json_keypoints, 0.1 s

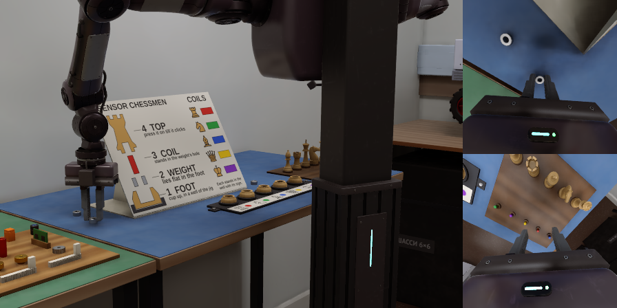R 440 -359 126, 0 0 -100, 87 -49 0, 50. L 211 496 17, 0 0 -100, -56 -83 0, 18. Base. Camera -1252 905 429, 87 -46 -18, -46 -89 0
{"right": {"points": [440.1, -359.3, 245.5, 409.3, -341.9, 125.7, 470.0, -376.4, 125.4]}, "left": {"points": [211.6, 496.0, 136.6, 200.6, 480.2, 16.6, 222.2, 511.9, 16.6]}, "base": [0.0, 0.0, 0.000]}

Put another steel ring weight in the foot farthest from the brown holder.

{"right": {"points": [439.9, -359.5, 245.5, 409.1, -342.0, 125.7, 469.8, -376.4, 125.4]}, "left": {"points": [207.4, 484.5, 149.8, 201.5, 476.2, 29.8, 212.9, 493.0, 29.8]}}
